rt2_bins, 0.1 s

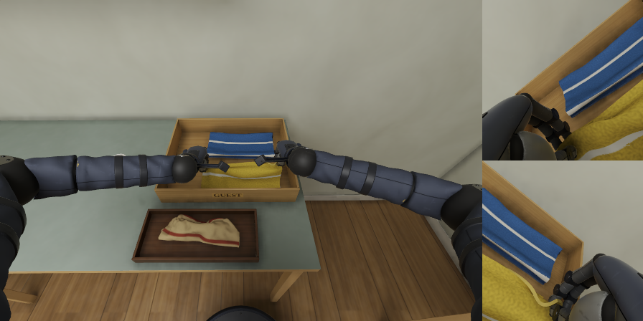R 600 -136 129, 21 0 -98, 98 0 21, 0, tips 19 44 123, 25 54 125, 7 51 123, -10 43 56, -22 42 51. L 600 133 102, 21 0 -98, -98 -1 -21, 1, tips 19 -41 123, 23 -59 126, 5 -56 124, -10 -43 56, -22 -42 51. Base. Head 0 49. Camera 129 0 677, 66 0 -75, 0 -100 0

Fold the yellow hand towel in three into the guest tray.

0 130 128 127 128 128 128 255 128 128 128 128 128 128 128 128 128 128 128 128 128 128 128 129 128 127 128 128 128 254 128 128 128 128 128 128 128 128 128 128 128 128 128 128 128 128 128 128 128 128
